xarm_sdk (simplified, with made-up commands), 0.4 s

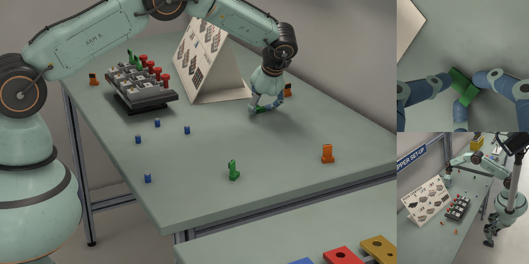R 627 109 18, -1 48 -88, 1 -88 -48, 30, tips 0 -23 146, 21 9 145, -21 9 146. Base. Camera -128 -1337 724, 33 84 -43, 92 -39 -6
arm.set_servo_cartesian([626.8, 109.1, 17.9, -151.2, 0.5, 0.7])
arm.set_gripper_position(177)
arm.move_thumb(0.0, -22.8, 145.8)
arm.move_index(20.8, 8.9, 145.4)
arm.move_middle(-21.3, 8.7, 145.8)
base.move(0.0, 0.0, 0.0)

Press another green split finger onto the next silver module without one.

arm.set_servo_cartesian([626.7, 109.2, 18.4, -151.3, 0.6, 0.7])
arm.set_gripper_position(269)
arm.move_thumb(0.0, -27.8, 146.5)
arm.move_index(25.8, 17.3, 146.7)
arm.move_middle(-26.8, 18.0, 147.2)
base.move(0.1, 0.2, 0.0)
